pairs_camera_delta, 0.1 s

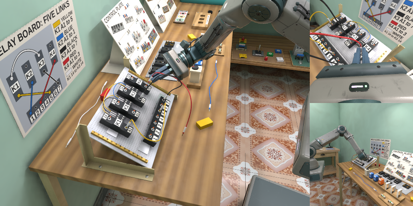R -5 -93 999, -86 50 -8, -49 -78 38, 5. Base. Camera 708, -1 -77 -64

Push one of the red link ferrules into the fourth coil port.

position x=-1 y=+3 z=+2 rotation rx=+0.1 ry=+0.1 rz=-0.2 grip=-5 | base forward=+0 left=+0 turn_left=+0.0
